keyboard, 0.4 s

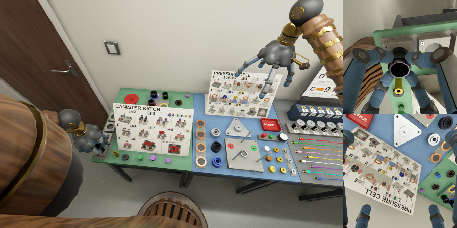R 426 484 541, 0 100 0, -95 0 31, 195, tips 0 -110 179, 109 0 179, 0 109 179, -109 0 179. L -410 786 327, 0 100 1, -54 -1 84, 38, tips 0 28 179, 29 0 179, 0 -29 178, -28 0 179. Base. Camera 1720, 0 82 57, 100 0 0

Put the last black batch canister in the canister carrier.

L> d10 r56 w6 q1 x15 thumb 0 -3 -2 index -4 1 -3 middle 0 4 -3 ring 5 1 -4
